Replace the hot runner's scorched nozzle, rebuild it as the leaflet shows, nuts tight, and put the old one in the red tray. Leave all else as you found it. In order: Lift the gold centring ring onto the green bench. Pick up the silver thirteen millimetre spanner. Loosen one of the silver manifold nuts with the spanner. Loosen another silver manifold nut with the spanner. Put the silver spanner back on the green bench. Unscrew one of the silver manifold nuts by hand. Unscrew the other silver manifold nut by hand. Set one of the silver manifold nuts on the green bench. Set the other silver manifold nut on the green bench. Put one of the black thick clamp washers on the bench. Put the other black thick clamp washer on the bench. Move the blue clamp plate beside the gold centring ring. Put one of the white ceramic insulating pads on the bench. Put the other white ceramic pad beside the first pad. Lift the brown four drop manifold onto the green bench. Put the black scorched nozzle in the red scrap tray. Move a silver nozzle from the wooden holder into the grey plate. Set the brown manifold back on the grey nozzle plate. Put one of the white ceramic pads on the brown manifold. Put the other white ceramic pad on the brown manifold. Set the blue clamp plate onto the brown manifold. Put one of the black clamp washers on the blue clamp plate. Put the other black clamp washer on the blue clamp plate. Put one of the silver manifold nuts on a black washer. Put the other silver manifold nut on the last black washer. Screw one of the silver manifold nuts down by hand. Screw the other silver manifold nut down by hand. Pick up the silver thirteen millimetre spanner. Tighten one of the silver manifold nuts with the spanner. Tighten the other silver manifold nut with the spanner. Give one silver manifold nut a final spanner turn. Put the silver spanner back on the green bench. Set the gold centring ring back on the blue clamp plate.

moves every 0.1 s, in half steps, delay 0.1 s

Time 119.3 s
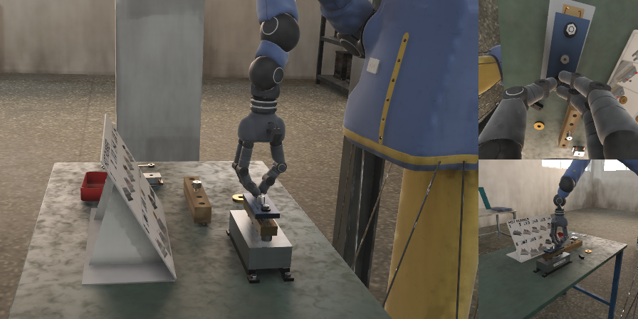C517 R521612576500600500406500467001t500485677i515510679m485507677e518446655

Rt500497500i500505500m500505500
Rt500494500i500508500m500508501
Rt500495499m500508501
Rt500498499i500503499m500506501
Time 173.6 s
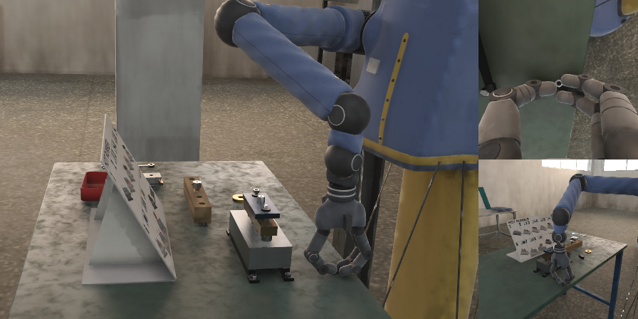C517 R567650545507600502598493520003t500486658i515514661m485508658e506522627

Rt500495500i500505500m500505500
Rt500494501i500505500m500508501
Rt500495500i500503499m500507501
Rt500496500
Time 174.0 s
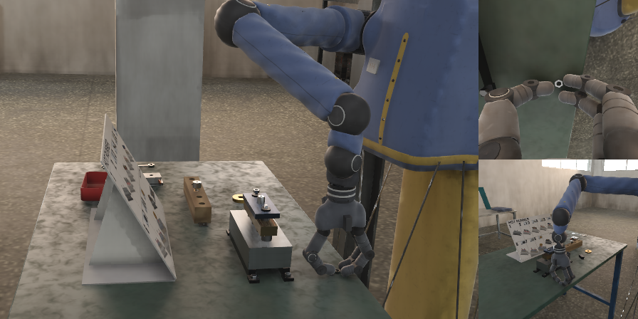C517 R567650545507600502598493520011t500481658i515517661m485512658e506522627

Rt500497500m500503501
Rt500499500
Rt500501501
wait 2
Rt500501500
R501498502
R501488502t500501500
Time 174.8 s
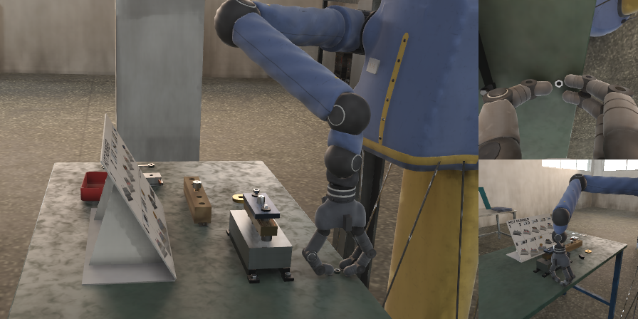C517 R567650545507600502598493520018t500478659i515519660m485518660e506522627

R501472502t500502500i500499500
R500446503t500502499m500499500
R495424506500502500500t500501500
R478408514500512500500
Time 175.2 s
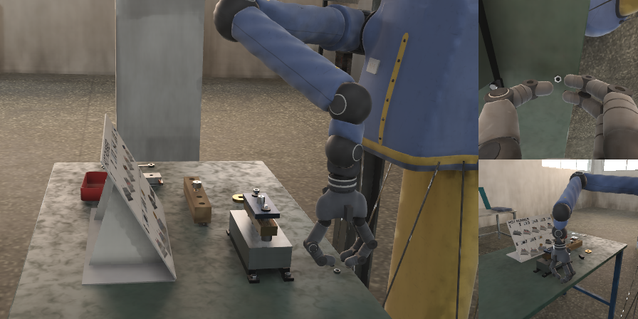C517 R566643545507600501598493520016t500480658i515519660m485518660e505519628

R464400525500524500500e465442549
R445406534500534500500e457450560
R430416543502542499500e455428574
R420432550502548499500e454430582
